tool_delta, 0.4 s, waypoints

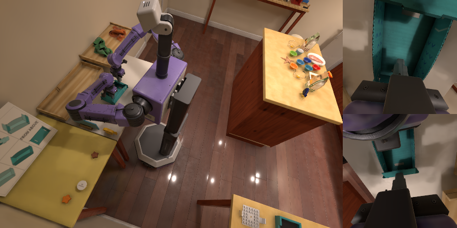R -285 981 834, 0 100 0, -92 0 39, 0. L -333 1051 719, -1 100 0, 92 1 -39, 0. Base. Camera 1865, 11 86 49, 99 -13 0

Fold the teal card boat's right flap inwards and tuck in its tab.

R519499545500500500500 L500500505500500500501 B500500500
